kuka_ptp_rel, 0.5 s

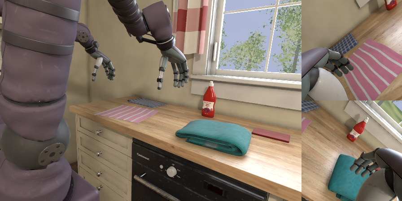R joints -4 -4 17 120 -43 42 42, 519 -177 241, 0 0 -100, 100 0 0, 99, tips 15 -15 139, 21 99 141, 4 100 141, -13 100 136, -27 102 121. L joints -7 -4 5 118 -39 39 31, 529 255 229, 0 0 -100, -100 0 0, 99, tips 15 15 139, 21 -99 141, 4 -99 141, -13 -100 136, -27 -102 121. Torso joints 506. Camera -65 -566 326, 76 62 -21, 64 -77 4

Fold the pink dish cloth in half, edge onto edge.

R: PTP_REL {A1 -3.01, A2 12.83, A3 2.71, A4 -7.47, A5 -8.44, A6 0.66, A7 9.00}
R: GRIP(55.0)
R: SET_thumb({thumb_x 0.1, thumb_y 21.4, thumb_z -0.1})
R: SET_index({index_x -0.1, index_y -21.1, index_z 0.1})
R: SET_middle({middle_x 0.1, middle_y -21.0, middle_z 0.0})
R: SET_ring({ring_x 0.0, ring_y -21.2, ring_z 0.0})
R: SET_little({little_x -0.2, little_y -22.1, little_z 0.4})
L: PTP_REL {A1 1.86, A2 6.18, A3 -2.45, A4 -5.41, A5 -0.50, A6 -2.45, A7 -1.08}
L: GRIP(54.9)
L: SET_thumb({thumb_x 0.1, thumb_y -21.4, thumb_z -0.1})
L: SET_index({index_x -0.1, index_y 21.1, index_z 0.1})
L: SET_middle({middle_x 0.1, middle_y 20.9, middle_z 0.0})
L: SET_ring({ring_x 0.1, ring_y 21.1, ring_z 0.0})
L: SET_little({little_x -0.2, little_y 22.1, little_z 0.4})
